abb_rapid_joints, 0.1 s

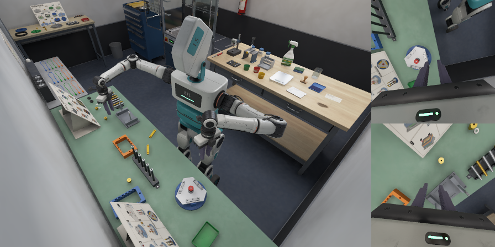R joints 123 80 -125 89 -84 88 70, 411 -521 982, -1 1 -100, -89 -46 1, 37. L joints 131 66 -109 120 -67 99 127, 358 295 1106, 1 0 -100, -97 26 -1, 28. Torso joints 399. Base. Camera 874 598 1935, -54 -45 -71, -64 76 0
T_ROB_R: MoveAbsJ [123.1,80.0,-125.4,89.5,-83.9,88.1,70.3], vmax, fine, tool0;
T_ROB_R: g_MoveTo 37.2;
T_ROB_L: MoveAbsJ [130.7,66.5,-108.6,119.7,-67.4,98.5,127.4], vmax, fine, tool0;
T_ROB_L: g_MoveTo 27.5;
Set_torso [399.2];
Set_base [0.0,0.0,0.0];

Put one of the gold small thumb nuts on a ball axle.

T_ROB_R: MoveAbsJ [115.7,78.3,-124.0,78.8,-83.5,82.3,62.4], vmax, fine, tool0;
T_ROB_L: MoveAbsJ [131.2,66.2,-108.0,119.6,-66.3,99.5,127.8], vmax, fine, tool0;
Set_torso [400.1];
Set_base [0.1,0.0,0.0];
